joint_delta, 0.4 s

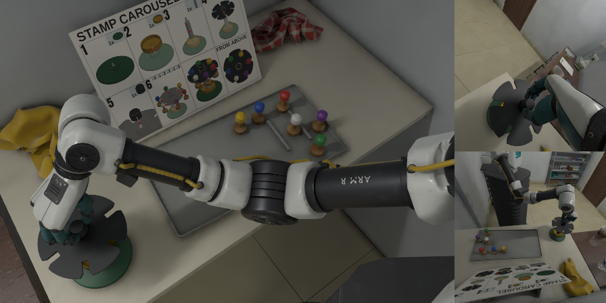R joints 37 16 83 44 -96 -45, 569 -263 172, 0 -1 -100, 62 78 -1, 21, tips 14 28 124, 24 63 125, 6 66 125, -10 43 56, -22 42 51. Torso joints 429. Base. Camera 322 15 885, -3 -52 -85, -100 3 2

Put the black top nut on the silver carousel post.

R413388618117595941484t504516496i499495498m499491496r500499501l500500500
